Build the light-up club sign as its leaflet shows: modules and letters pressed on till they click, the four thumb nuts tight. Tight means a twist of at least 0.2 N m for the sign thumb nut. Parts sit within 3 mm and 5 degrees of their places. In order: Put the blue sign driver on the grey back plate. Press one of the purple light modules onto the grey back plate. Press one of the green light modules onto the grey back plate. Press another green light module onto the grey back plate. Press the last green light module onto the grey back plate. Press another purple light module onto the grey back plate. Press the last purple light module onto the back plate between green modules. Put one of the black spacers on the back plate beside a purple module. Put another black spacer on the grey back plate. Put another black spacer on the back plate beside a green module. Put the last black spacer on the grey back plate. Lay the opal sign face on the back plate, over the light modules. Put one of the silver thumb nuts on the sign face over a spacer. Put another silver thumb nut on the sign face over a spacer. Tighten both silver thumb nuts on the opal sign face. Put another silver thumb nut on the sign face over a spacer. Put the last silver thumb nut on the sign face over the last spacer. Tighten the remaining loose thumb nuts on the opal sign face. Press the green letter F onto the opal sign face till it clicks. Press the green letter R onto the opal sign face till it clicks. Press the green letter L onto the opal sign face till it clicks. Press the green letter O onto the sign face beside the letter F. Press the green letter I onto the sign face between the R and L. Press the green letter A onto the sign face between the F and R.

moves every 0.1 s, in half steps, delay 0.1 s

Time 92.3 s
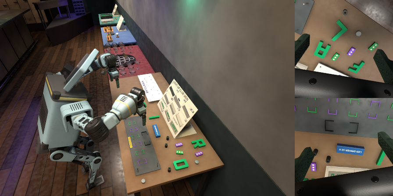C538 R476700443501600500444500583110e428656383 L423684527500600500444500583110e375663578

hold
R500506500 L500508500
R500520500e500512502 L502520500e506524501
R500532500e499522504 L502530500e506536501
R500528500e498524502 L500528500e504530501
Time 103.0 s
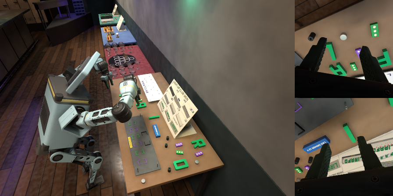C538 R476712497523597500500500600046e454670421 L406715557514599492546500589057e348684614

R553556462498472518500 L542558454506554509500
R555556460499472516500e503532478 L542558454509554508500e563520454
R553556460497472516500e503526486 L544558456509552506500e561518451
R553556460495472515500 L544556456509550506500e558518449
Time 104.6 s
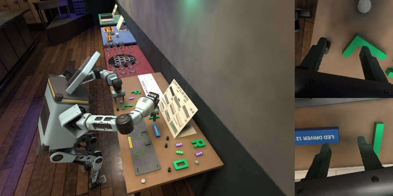C538 R502736478500600500462500592046e458683415 L427740536500600500593500536057e375693592

B509483495
B511479494
B512476494
B513473493
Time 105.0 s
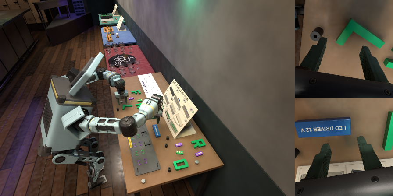C538 R509736471500600500463500593046e466683408 L435740530500600500594500534057e385693587

B515470492
B516468491
B517466491
B518464490
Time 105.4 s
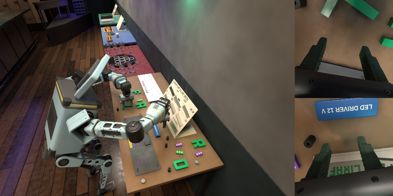C538 R522736459499600500466500594046e477683397 L449740520500600500595500532057e402693577

B518463490
B518462490
B519462490
B519462490
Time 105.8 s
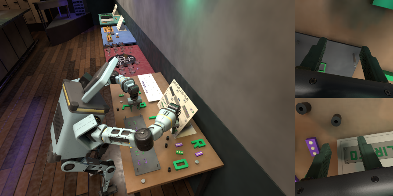C538 R537736444499600500469500595046e491683383 L466740507500600500596500529057e421693565

B518463490
B518464490
B517466491
B516467491
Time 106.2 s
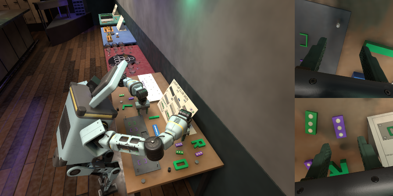C538 R553736426499600500472500596046e503683369 L485740492499600500597500526057e439693554

B515469492
B514472493
B513475493
B511479494
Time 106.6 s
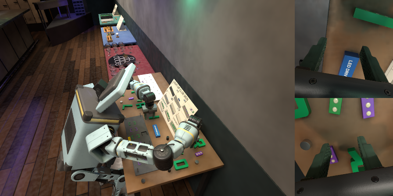C538 R564736414499600500474500597046e513683358 L497740481499600500597501523057e452693544

B509482495
B507485496
B506489497
B504493498
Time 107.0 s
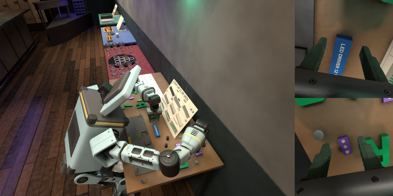C538 R570736407499600500475500597046e518683352 L504740475499600500598500522057e460693539

hold
hold
hold
hold
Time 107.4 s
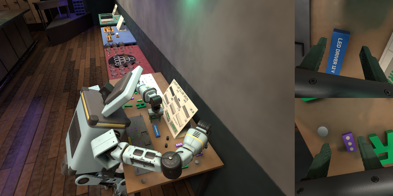C538 R570736407499600500475500597046e518683351 L504740475500600500598500522057e461693538

hold
R513506505 L506502493
R527512510 L509504488
R536524514 L511512488
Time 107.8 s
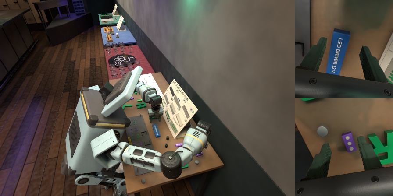C538 R572737408499600500475500597046e519683354 L505741474500600500598500522057e461693537

R536532514 L508520491
R521530508 L503518495
R505522503 L500512498
R500512500 L500508500
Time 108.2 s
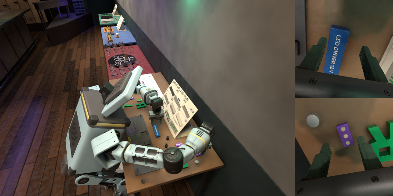C538 R578743410499600500475500597046e521686359 L507744472499600500598501522057e462695535

R500508500
hold
hold
hold
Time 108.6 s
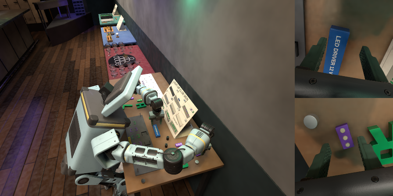C538 R578745410499600500475500597046e522687359 L507745472499600500598500522057e462696535

R502520500500490500500 L493514476
R505542503500480500500 L489530457500498500500
R504542501500484500500 L490536467
R502530500 L498532489
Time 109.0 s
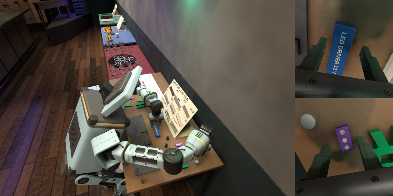C538 R579751410499600500466500594046e522690359 L505750466499600500597500523057e464699532

R500520502 L498526500
R498514502e502500502 L500518500
L500508500
L500502500
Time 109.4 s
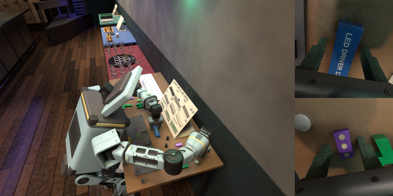C538 R579754410499600500466500594046e522690360 L505754466499600500597500523057e464701532

hold
hold
R502500500500500500460 L500500500500500500460
R500500500500500500460 L500500500500500500460
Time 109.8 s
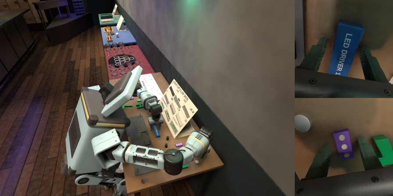C538 R579754410499600500466500594038e522690360 L505754466500600500597500523053e464701532

R500500500500500500463 L500500500500500500460
L500500500500500500461
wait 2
R500496500 L500494500500498500500
R500484500 L498482500500496500500
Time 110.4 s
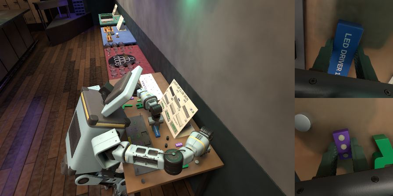C538 R579754410499600500466500594023e522690360 L505754466500600500597500523035e464701532

R500470500 L496464497500492500500
R500456500 L497450495500486500500e503468496
R500446500 L495438495500482500500e503460495
R500440500 L495432495500480502500
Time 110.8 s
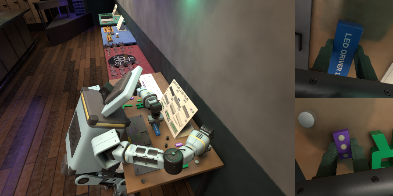C538 R579747410500600500466500594023e522687359 L504745466500600500595500531035e464695531

R500444500 L495444495500482502500
R500458500 L497466495500486500500
R500474500 L496484497500490500500
hold
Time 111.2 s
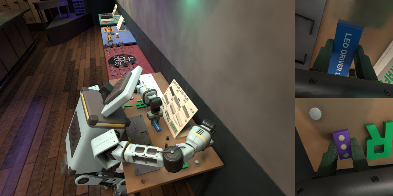C538 R579736410500600500466500594023e521683360 L503735465499600500591501542035e464690531

hold
L502500500
hold
B496503495
